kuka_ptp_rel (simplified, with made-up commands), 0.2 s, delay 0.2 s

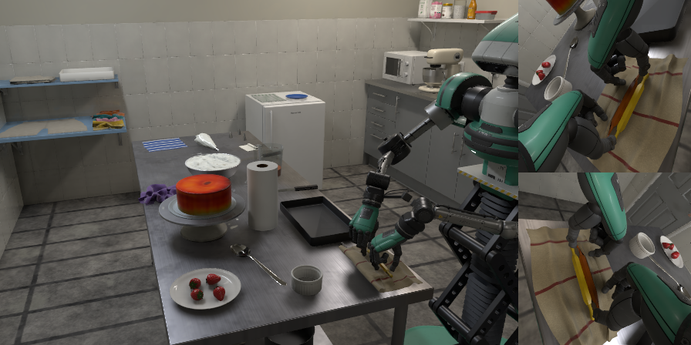R joints 46 21 -62 85 38 -61 18, 502 8 871, -7 -5 -100, 79 60 -9, 17, tips 15 24 125, 15 69 125, 6 43 75, -10 40 66, -21 39 60. L joints 27 26 -33 92 38 -67 -6, 507 117 871, -7 4 -100, -81 59 8, 16, tips 15 -25 124, 15 -69 125, 6 -44 74, -10 -40 66, -21 -39 60. Torso joints 355. Base. Camera 1200 1125 1594, -28 -90 -34, -95 30 -1

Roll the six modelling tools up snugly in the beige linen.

R: PTP_REL {A1 -0.25, A2 0.20, A3 -0.08, A4 0.72, A5 -0.34, A6 -0.24, A7 0.46}
R: GRIP(17.1)
L: PTP_REL {A1 -0.48, A2 0.30, A3 0.06, A4 0.77, A5 -0.09, A6 -0.09, A7 0.29}
L: GRIP(17.3)
